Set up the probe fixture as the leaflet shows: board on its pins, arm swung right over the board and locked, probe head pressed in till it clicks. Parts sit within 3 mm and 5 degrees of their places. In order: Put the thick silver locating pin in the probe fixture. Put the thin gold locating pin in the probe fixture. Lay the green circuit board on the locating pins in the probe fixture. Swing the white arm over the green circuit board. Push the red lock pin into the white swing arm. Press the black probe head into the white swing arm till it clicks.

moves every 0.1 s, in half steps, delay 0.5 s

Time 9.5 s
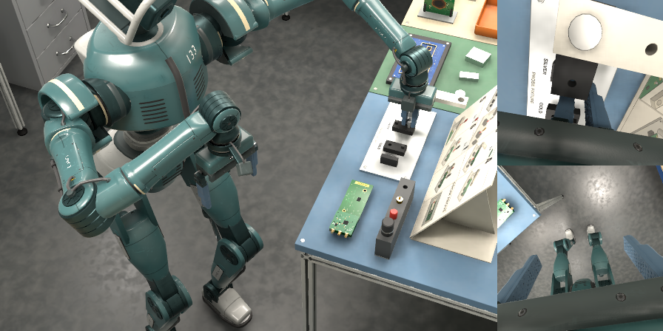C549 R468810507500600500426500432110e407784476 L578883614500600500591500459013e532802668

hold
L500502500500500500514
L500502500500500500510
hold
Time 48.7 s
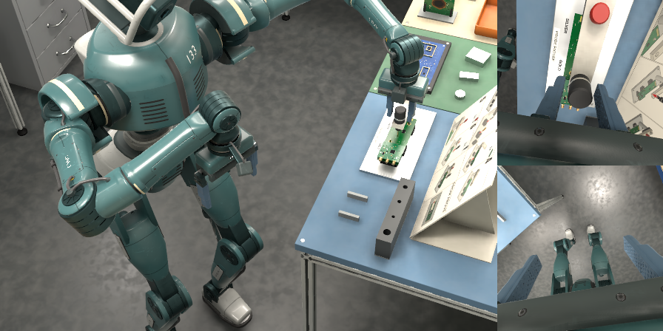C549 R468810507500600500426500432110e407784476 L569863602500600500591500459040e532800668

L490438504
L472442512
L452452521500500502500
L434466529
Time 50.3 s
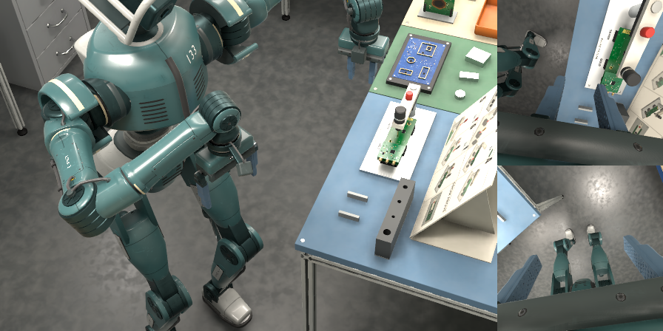C549 R468810507499600500426500432110e407784476 L545839613499600500591501459040e520799682

hold
hold
hold
hold
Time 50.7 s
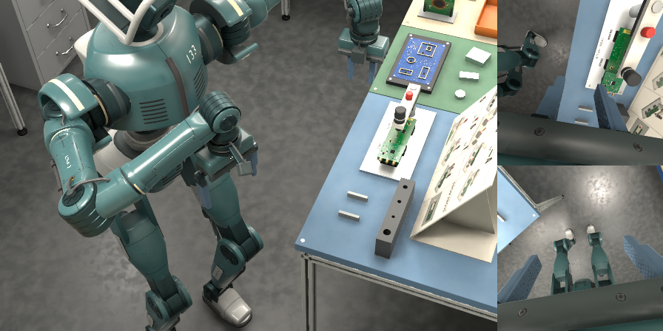C549 R468810507499600500426500432110e407784476 L545839613499600500591501459040e520799682

hold
hold
hold
hold
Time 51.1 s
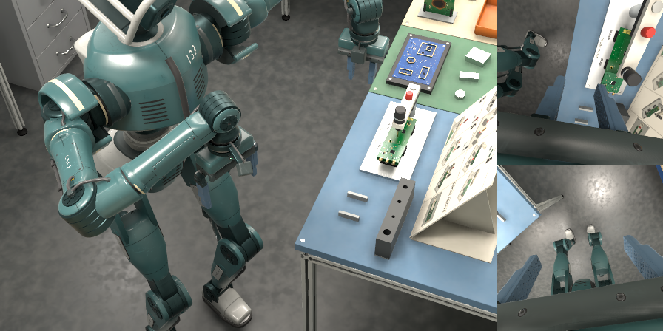C549 R468810507499600500426500433110e407784476 L545839613499600500591501459040e520799682

done
